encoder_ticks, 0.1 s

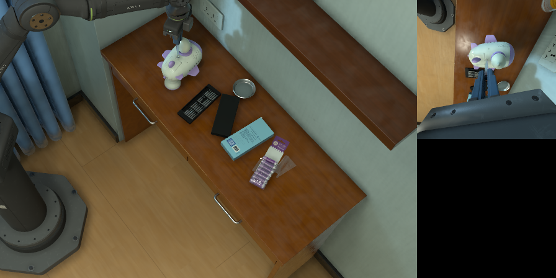R joints 60 51 50 0 79 -133, 369 -599 225, -1 0 -100, 96 -28 -1, 7. Camera -712 -754 1701, 45 1 -89, 11 -99 4
2727,2631,2619,2047,2947,530,7

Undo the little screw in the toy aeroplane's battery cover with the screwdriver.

2727,2631,2621,2045,2944,354,0
